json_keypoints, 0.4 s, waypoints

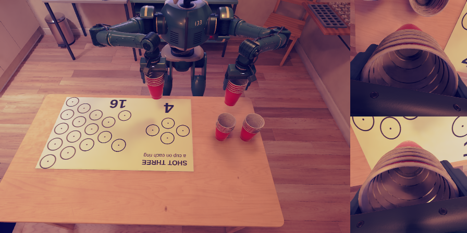R 438 -152 298, 0 0 -100, 1 -100 0, 94. L 473 230 297, 0 0 -100, 1 -100 0, 91. Base. Camera 1138 -50 975, -58 0 -81, -2 100 1
{"right": {"points": [437.6, -152.7, 417.9, 437.1, -95.5, 298.0, 438.2, -209.4, 297.8]}, "left": {"points": [472.9, 229.4, 417.4, 473.4, 174.3, 297.3, 472.0, 284.9, 297.5]}, "base": [0.0, 0.0, 0.000]}

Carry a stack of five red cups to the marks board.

{"right": {"points": [437.6, -152.4, 418.1, 437.1, -96.7, 298.2, 438.2, -207.7, 298.0]}, "left": {"points": [473.0, 229.9, 417.5, 473.3, 175.8, 297.4, 472.1, 284.0, 297.5]}, "base": [1.7, -35.3, 0.000]}
